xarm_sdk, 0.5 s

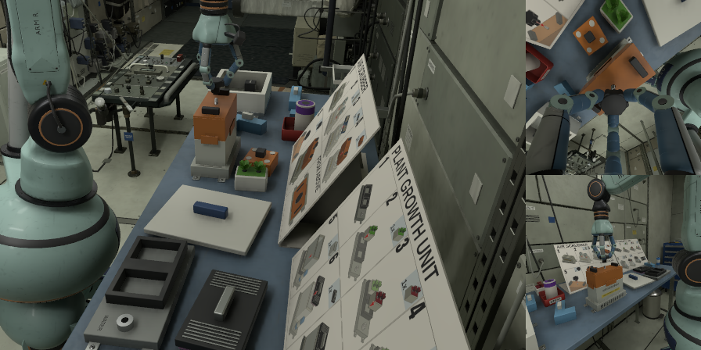R 302 -33 211, 0 0 -100, -94 34 0, 32, tips 0 -23 146, 21 12 145, -22 12 146. Base. Camera -132 -975 573, 45 74 -51, 87 -50 3
arm.set_servo_cartesian([302.3, -32.6, 210.5, -180.0, -0.1, -109.9])
arm.set_gripper_position(192)
arm.move_thumb(0.0, -23.1, 145.7)
arm.move_index(20.6, 12.1, 145.4)
arm.move_middle(-22.0, 12.3, 145.5)
base.move(0.0, 0.0, 0.0)

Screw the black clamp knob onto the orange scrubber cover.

arm.set_servo_cartesian([301.5, -32.4, 201.0, -179.8, 0.0, -109.6])
arm.set_gripper_position(103)
arm.move_thumb(0.0, -10.1, 139.7)
arm.move_index(4.7, 3.1, 137.5)
arm.move_middle(-5.0, 1.4, 136.5)
base.move(-0.1, -0.1, 0.0)
